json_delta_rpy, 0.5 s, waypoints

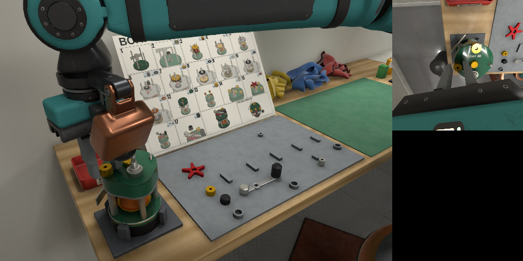R 828 349 138, 0 0 -100, -50 -87 0, 26. Camera 578 667 409, 26 -83 -49, -96 -29 -2

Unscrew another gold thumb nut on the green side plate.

{"arm": {"position": {"x": 0.5, "y": -1.1, "z": -0.3}, "rotation": {"roll": 0.1, "pitch": -0.1, "yaw": -71.5}}}
